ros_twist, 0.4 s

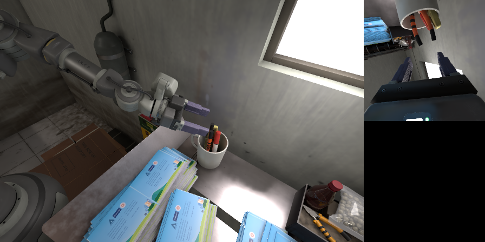R 650 127 1046, 92 -22 -32, 26 96 7, 66. Camera 538 -207 1399, 10 69 -71, 99 -13 1

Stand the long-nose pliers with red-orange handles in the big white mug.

twist: {linear: {x: -0.087, y: 0.019, z: 0.031}, angular: {x: 0.00, y: 0.00, z: 0.00}}
gripper: {position: 0.066}
